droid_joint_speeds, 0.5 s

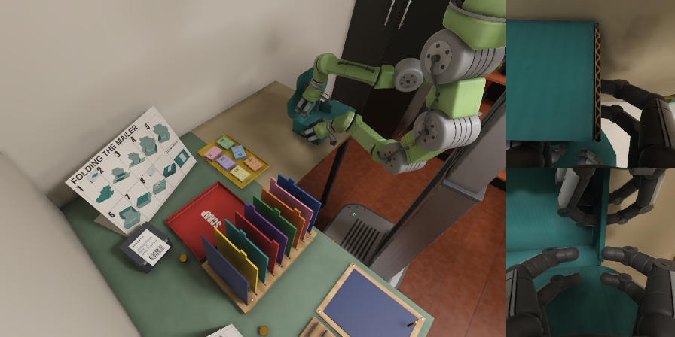R joints -20 -5 55 45 37 -101 -35, 534 -9 890, 14 14 -98, 5 99 15, 24, tips 19 -20 131, 18 20 130, -18 20 130, -18 -20 130. L joints -37 -25 34 69 -25 -48 -24, 492 20 816, 74 -5 -67, 6 100 0, 4, tips 18 10 129, 18 -10 130, -18 -10 130, -18 11 130. Torso joints 812. Base. Camera 61 930 1680, 42 -50 -76, -76 -64 0

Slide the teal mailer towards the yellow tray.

[0.22, -0.41, 0.21, 0.28, 0.12, -0.14, -0.18, 0.81, 0.000, 0.000, 0.000, 0.000, 0.000, 0.000, 0.000, 0.000, 0.000, 0.000, 0.000, 0.000, 0.43, -0.06, 0.05, -0.01, 0.24, 0.28, -0.59, 1.00, 0.000, 0.000, 0.000, 0.000, 0.000, 0.000, 0.000, 0.000, 0.000, 0.000, 0.000, 0.000, 0.000, 0.000, 0.000, 0.000]
